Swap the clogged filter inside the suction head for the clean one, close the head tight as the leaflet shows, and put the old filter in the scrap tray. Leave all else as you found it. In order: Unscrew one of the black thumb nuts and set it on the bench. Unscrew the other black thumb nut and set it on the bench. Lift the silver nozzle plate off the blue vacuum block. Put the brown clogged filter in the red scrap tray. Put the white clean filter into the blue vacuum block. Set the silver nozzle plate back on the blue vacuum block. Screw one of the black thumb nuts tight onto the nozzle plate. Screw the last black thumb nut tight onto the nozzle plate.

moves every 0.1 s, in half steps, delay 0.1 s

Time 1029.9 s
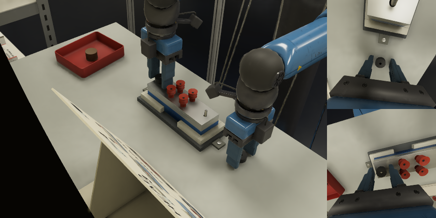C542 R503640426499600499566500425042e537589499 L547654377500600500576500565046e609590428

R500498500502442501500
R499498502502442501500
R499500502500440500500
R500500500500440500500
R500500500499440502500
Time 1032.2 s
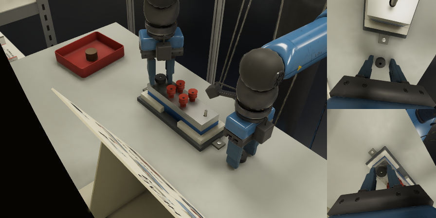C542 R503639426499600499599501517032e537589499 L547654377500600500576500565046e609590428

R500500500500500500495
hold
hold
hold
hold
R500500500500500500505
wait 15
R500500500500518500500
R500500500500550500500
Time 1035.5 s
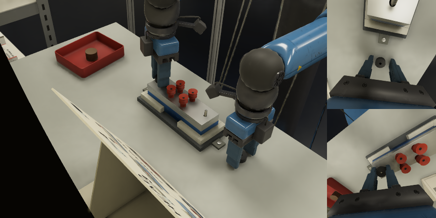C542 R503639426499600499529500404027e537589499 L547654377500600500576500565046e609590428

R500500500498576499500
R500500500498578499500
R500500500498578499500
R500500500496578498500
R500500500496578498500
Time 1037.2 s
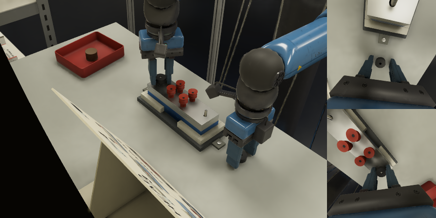C542 R503639426499600499402499483027e537589499 L547654377500600500576500565046e609590428

hold
hold
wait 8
R500500500500486500500
R500500500500462500500
R500498500500446500500
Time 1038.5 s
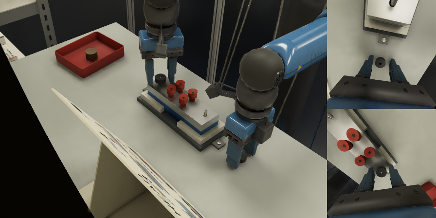C542 R503640426499600499402499478042e537589499 L547654377500600500576500565046e609590428

R500498500500440500500
R500500500502440501500
R502500501501440503500
R502500501499440502500
R499500502500440500500
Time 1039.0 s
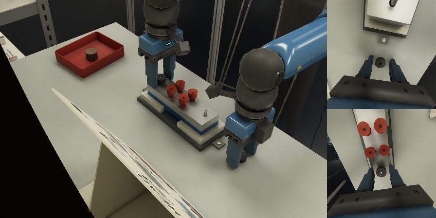C542 R503639426499600500429499430042e537589499 L547654377500600500576500565046e609590428

R497498501500440500500
R500498500500440500500
R500500500502440501500
R500500500502440501500
R501500498500440500500
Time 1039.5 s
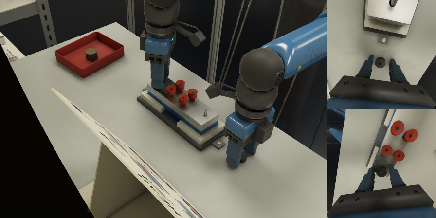C542 R503640426499600499479499402042e537589499 L547654377500600500576500565046e609590428

R502500501500440500500
R502500501500440500500
R500498500499442502500
R500498500501442503500
R500500500502440501500
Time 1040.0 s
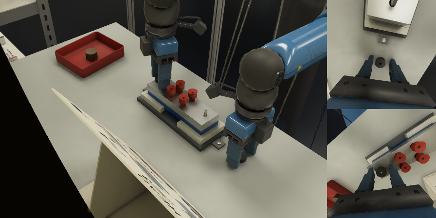C542 R503639426499600499536499407042e537589499 L547654377500600500576500565046e609590428

R500500500500440500500
R500500500500440500500
R500500500500440500500
R500498500502440501500
R499498502501440503500
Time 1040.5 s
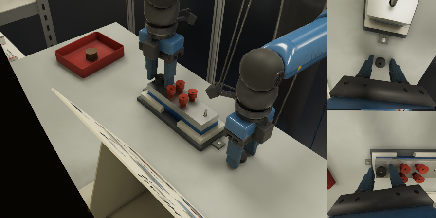C542 R503640426499600499578500438042e537589499 L547654377500600500576500565046e609590428

R500500500500440500500
R500500500500440500500
R500500500500440500500
R502500501500440500500
R500500500499454502500
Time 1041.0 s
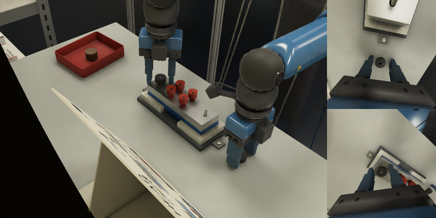C542 R503640426499600498600500497042e537589499 L547654377500600500576500565046e609590428

hold
R500498500502496501500
hold
R500500500
hold
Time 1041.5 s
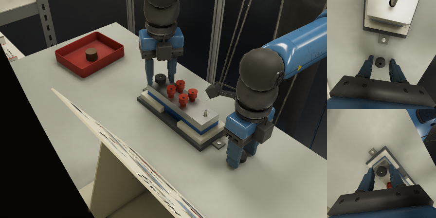C542 R503639426499600499598501518042e537589499 L547654377500600500576500565046e609590428

hold
hold
R501500503500500500495
hold
R500498500
R501498498498500499495
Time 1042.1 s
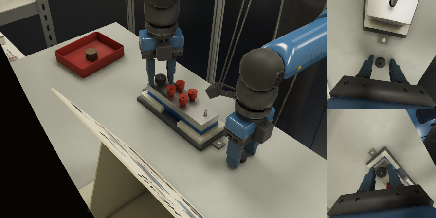C542 R503640426499600499598501518037e537589499 L547654377500600500576500565046e609590428

hold
R500500500500500500495
hold
R500500500500500500495
hold
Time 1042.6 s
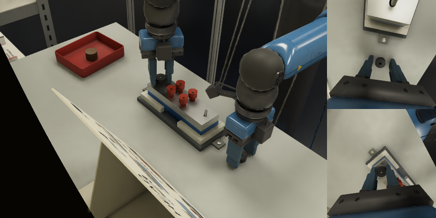C542 R503639426499600498598501518028e537589499 L547654377500600500576500565046e609590428

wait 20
R500500500500518500500
R500500500500550500500
R500500500500572500500
R500500500500566500500
R500500500500546500500
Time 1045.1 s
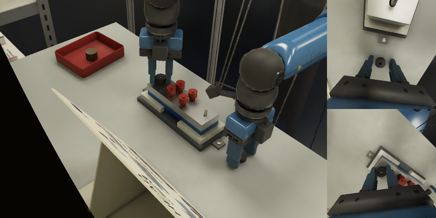C542 R503639426499600499599501485028e537589499 L547654377500600500576500565046e609590428

R499500502500532500505
R499500502498526499500
R500500500498526499505
R500500500500526500500
R500500500500526500500
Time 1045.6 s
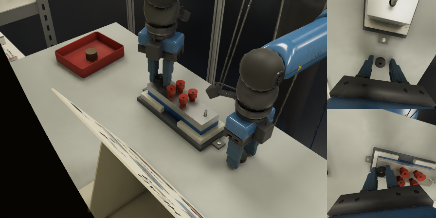C542 R503640426499600499589500454026e537589499 L547654377500600500576500565046e609590428

R500500500500528500500
R500500500500528500500
R500500500500526500500
R500500500500526500500
R500500500500528500500
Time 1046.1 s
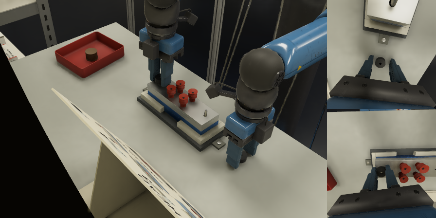C542 R503640426499600499575500434026e537589499 L547654377500600500576500565046e609590428

R500500500500528500500
R500500500500526500500
R500500500500526500500
R500500500500528500500
R500500500498528499500
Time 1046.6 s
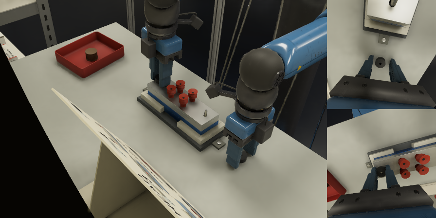C542 R503640426498600499557500418026e537589499 L547654377500600500576500565046e609590428

R500500500498528499500
R500500500500490500500
hold
hold
hold
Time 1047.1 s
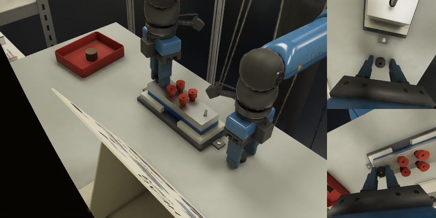C542 R503640426499600499551500414026e537589499 L547654377500600500576500565046e609590428

hold
R500500500500500500517
hold
hold
hold
hold
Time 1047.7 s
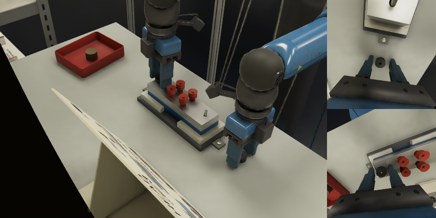C542 R503640426499600499551500414040e537589499 L547654377500600500576500565046e609590428

hold
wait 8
R500498500500486500500
R500498500500462500500
R500500500500446500500
R500500500500440500500
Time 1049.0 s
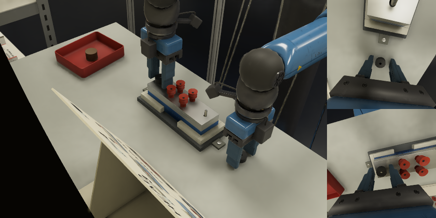C542 R503639426499600499567500425043e537589499 L547654377500600500576500565046e609590428

R500500500502440501500
R500500500501440503500
R502500501499440502500
R501500503500440500500
R499498502500440500500
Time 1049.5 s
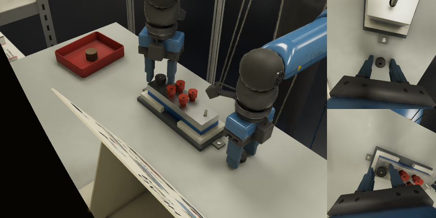C542 R503640426499600498597501475043e537589499 L547654377500600500576500565046e609590428

R500498500500454500500
R500500500500480500500
hold
R501500498
hold
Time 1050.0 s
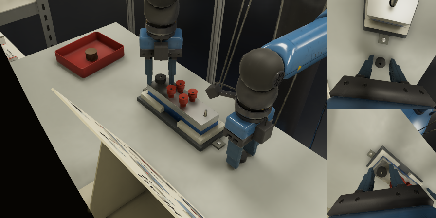C542 R503640426499600498600501501043e537589499 L547654377500600500576500565046e609590428

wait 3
R500498500500500500460
R500498500500500500460
R500500500500500500460
hold
hold
R500500500500500500470
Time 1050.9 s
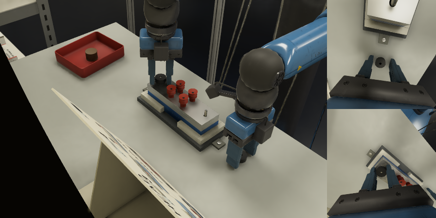C542 R503640426499600498600501501028e537589499 L547654377500600500576500565046e609590428

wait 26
R500500500500504500500
R500500500500512500500
R500500500500520500500
R500500500500520500500
R500500500500514500500
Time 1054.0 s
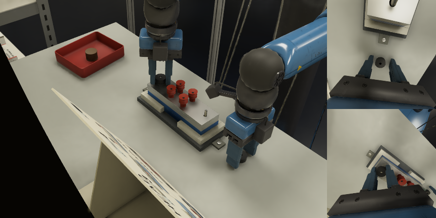C542 R503640426499600498600501495027e537589499 L547654377500600500576500565046e609590428

R500500500500510500500
R500500500500508500500
R499500502500506500500
R499500502500506500500
R500500500500508500500
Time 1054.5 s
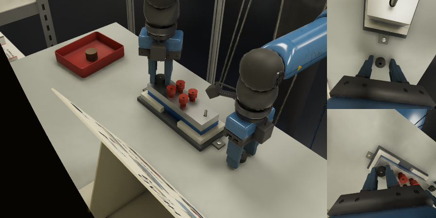C542 R503640426499600498599500483026e537589499 L547654377500600500576500565046e609590428

R500498500500508500500
R500498500499506502500
R500498500499510502500
R500500500500518500500
R500500500500522500500
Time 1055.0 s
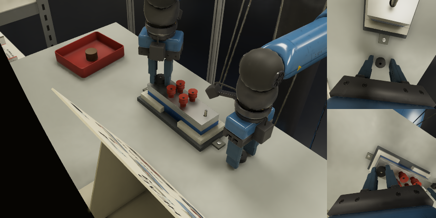C542 R503640426499600498598501478025e537589499 L547654377500600500576500565046e609590428

R500500500500520500500
R500500500500514500500
R500500500500500500500
hold
hold
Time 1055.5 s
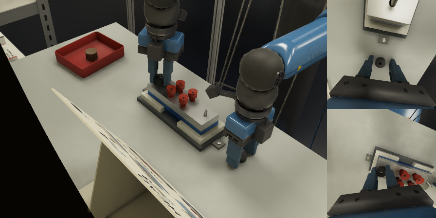C542 R503640426499600498594500465025e537589499 L547654377500600500576500565046e609590428

hold
hold
R500500500500498500517
hold
hold
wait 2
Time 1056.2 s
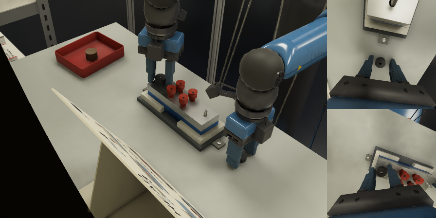C542 R503640426499600498594500466035e537589499 L547654377500600500576500565046e609590428

hold
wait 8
R499490502
R499482502
R500474500
R500466500
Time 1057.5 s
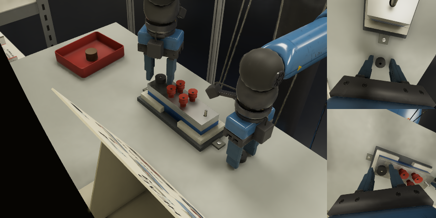C542 R503638426499600498594500467042e537589499 L547654377500600500576500565046e609590428

R499462502
R497462507500502500504
R489468521500504500500
R481476535500506500512
R478488543503508499500
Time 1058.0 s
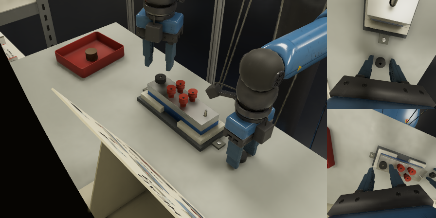C542 R502628428499600498594500465042e537589499 L547654377500600500576500565046e609590428

R474498546503508499513 L500500500500500500495
R472500545500508500500
R473498543500510500508 L499500497500500500491
R474498541502510501500 L499500497
R476500542502508501506 L499502497
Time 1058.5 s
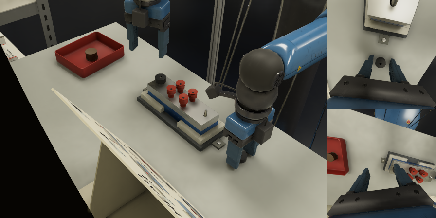C542 R494626440499600499591500458070e538590505 L547654377500600500576500565041e608590428

R476500537500508500500
R476498536500508500505
R480498533503506499500
R483498530503506499504
R486498522
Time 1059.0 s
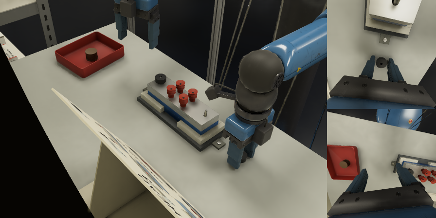C542 R488626451500600499587500451081e539590508 L547654376500600500576500565037e608590427

R490498518500504500500
R495500511
hold
R500500500
hold
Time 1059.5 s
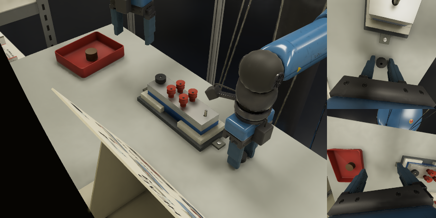C542 R486626455500600500586500449085e539590509 L547654376500600500576500565037e608590427

L500500500500500500463
hold
hold
hold
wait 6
L500490500
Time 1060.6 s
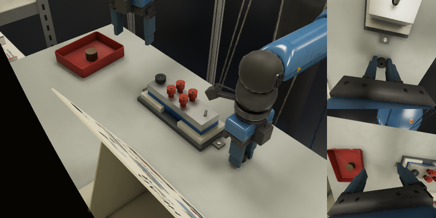C542 R486626455500600500586500449085e539590509 L547654376500600500576500565027e608590427

L499480502
L501476503
L502472501
L502466501
L500464500
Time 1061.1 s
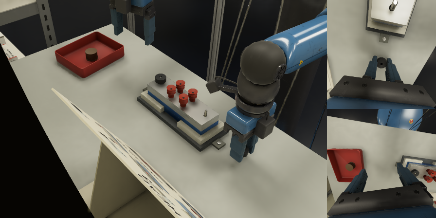C542 R486626455500600500586500449085e539590509 L547649377500600500576500565027e608590428

L499462502
L499458502
L499454502
L497452503
L492452510
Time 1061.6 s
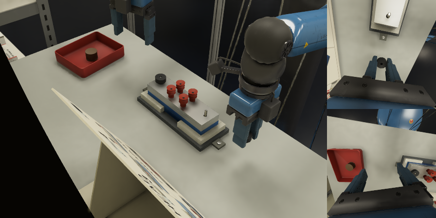C542 R486626455500600500586500449085e539590509 L547638377499600500576501565027e608590427

L487456516
L477466523
L470478531
L466488534
L467496536
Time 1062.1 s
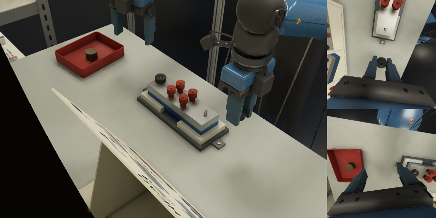C542 R486626455500600500586500449085e539590509 L541627382500600499576500565027e605589427

L468498534
L470496531
L474496530
L478498527
L479500524
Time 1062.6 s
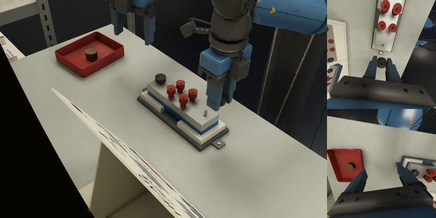C542 R486626455500600500586500449085e539590509 L533626391500600500576500565027e601589427

L480502522
L487506516
L492508510
L496506505
hold
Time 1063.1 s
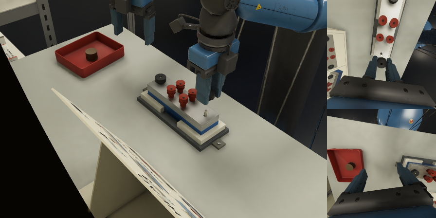C542 R486626455500600500586500449085e539590509 L528628396500600500576500565027e600588427

hold
L502506501
L503514499
L501522498
L500524500
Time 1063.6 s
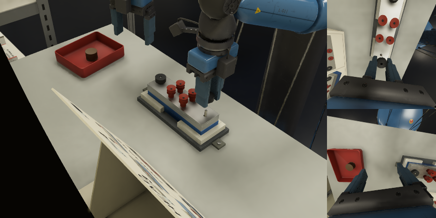C542 R486626455500600500586500449085e539590509 L528630396500600500576500565027e600588428

L503522499
L503516499
L501508498
L500502500
hold
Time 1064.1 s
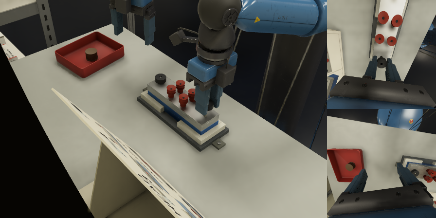C542 R486626455500600500586500449085e539590509 L529635396500600500576500565027e601589428

hold
L499500502
L499502502
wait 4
L500502500
L500504500
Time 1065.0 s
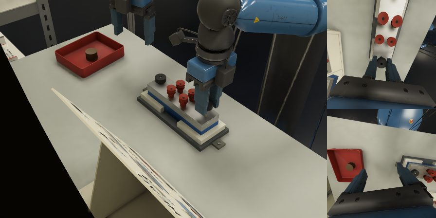C542 R486626455500600500586500449085e539590509 L528635396500600500576500565027e601589428

L500504500
L500504500
L500504500
L500504500
L500504500
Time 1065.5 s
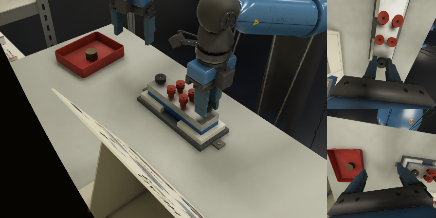C542 R486626455500600500586500449085e539590509 L528637396500600500576500565027e601589428

L500504500
L502504501
L502506501
L500506500
L500504500
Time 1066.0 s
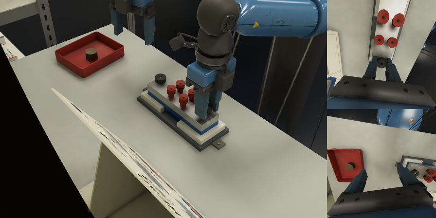C542 R486626455500600500586500449085e539590509 L529638396500600500576500565027e601589428

L500502500
L500504500
L500504500
L500504500
hold
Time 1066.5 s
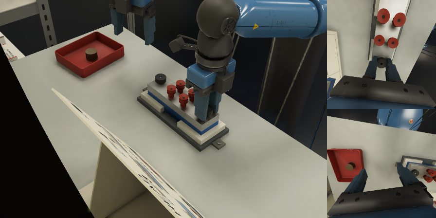C542 R486626455500600500586500449085e539590509 L529639396500600500576500565027e601589428

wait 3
L499506502
L499504502
L502504501
L503504499
L501504498
hold
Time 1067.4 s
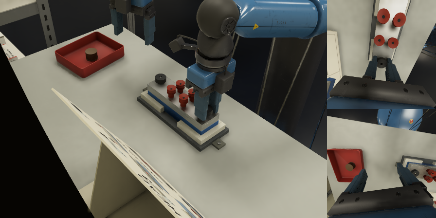C542 R486626455500600500586500449085e539590509 L529639396500600500576500565027e601589428

L498504499
L499504497
L496504498
L497504501
hold
L497504501
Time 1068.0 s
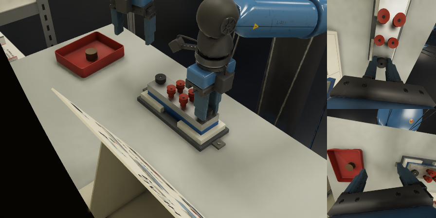C542 R486626455500600500586500449085e539590509 L528639396500600500576500565027e601589428

L497504503
L500504504
hold
hold
L502504505
L505504504
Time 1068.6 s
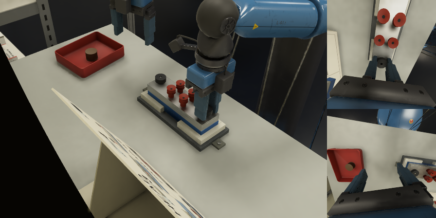C542 R486626455500600500586500449085e539590509 L528639396500600500576500565027e601589428

hold
L504504502
L504504500
L505504498
hold
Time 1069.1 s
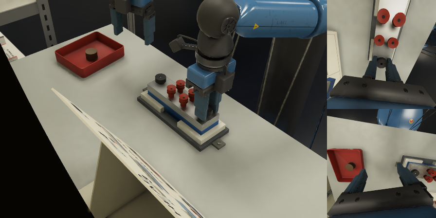C542 R485626455500600500586500448085e539590509 L529639396500600500576500565027e602589428

L504504495
L503506493
hold
L501504492
L500504494
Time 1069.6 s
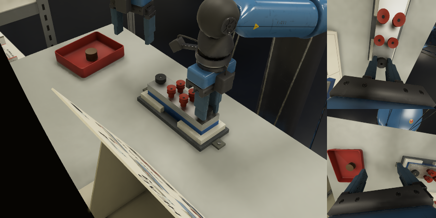C542 R486626455500600500586500448085e539590509 L529639396500600500576500565027e601589428

L500504496
L499506497
L498506499
L497504501
L499504502
hold
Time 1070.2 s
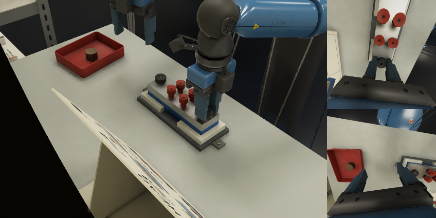C542 R486626455500600500586500449085e539590509 L529639396500600500576500565027e601589428

hold
hold
L498504504
L496504505
L495504507
L497504507
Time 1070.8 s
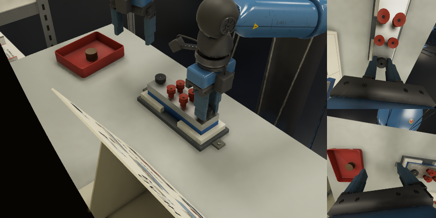C542 R486626455500600500586500449085e539590509 L528639397500600500576500565027e601589428

L496504509
hold
L500504506
L501504503
L501502503501500498500
L502500501
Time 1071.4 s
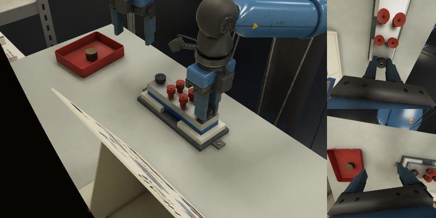C542 R486626455500600500586500448085e539590509 L528639397500600500576500565027e601589428

L500498500
L501496498
L501498498
L501500498
L501504498
L501506498
L503508499
